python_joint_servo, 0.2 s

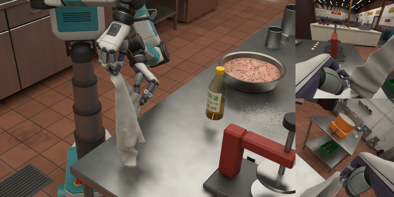R joints 103 -15 -89 49 64 -103 99, 593 142 363, 1 1 -100, 76 -64 0, 0, tips 16 46 119, 21 59 122, 4 57 122, -12 53 120, -28 56 107. L joints 4 25 -11 132 -4 -81 93, 498 220 185, 60 -39 -70, -55 -83 -1, 0, tips 16 -43 123, 21 -57 122, 3 -50 124, -13 -48 120, -28 -50 106. Torso joints 505. Camera 1591 122 914, -83 10 -55, 11 99 1
right.servo_j([1.799, -0.268, -1.560, 0.862, 1.109, -1.801, 1.735])
right.gripper.move(0.000)
right.move_thumb(0.016, 0.046, 0.119)
right.move_index(0.021, 0.059, 0.122)
right.move_middle(0.004, 0.057, 0.122)
right.move_ring(-0.012, 0.053, 0.120)
right.move_little(-0.028, 0.056, 0.107)
left.servo_j([0.078, 0.435, -0.187, 2.308, -0.071, -1.414, 1.627])
left.gripper.move(0.000)
left.move_thumb(0.016, -0.043, 0.123)
left.move_index(0.021, -0.057, 0.122)
left.move_middle(0.003, -0.050, 0.124)
left.move_ring(-0.013, -0.048, 0.120)
left.move_little(-0.028, -0.050, 0.106)
torso.move(0.505)

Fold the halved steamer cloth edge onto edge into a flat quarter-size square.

right.servo_j([1.798, -0.254, -1.558, 0.883, 1.106, -1.806, 1.752])
right.move_thumb(0.017, 0.054, 0.115)
right.move_index(0.020, 0.049, 0.119)
right.move_middle(0.004, 0.054, 0.121)
right.move_little(-0.027, 0.056, 0.108)
left.servo_j([0.145, 0.508, -0.143, 2.350, 0.078, -1.570, 1.527])
left.move_thumb(0.015, -0.046, 0.122)
left.move_index(0.021, -0.052, 0.120)
left.move_middle(0.004, -0.048, 0.123)
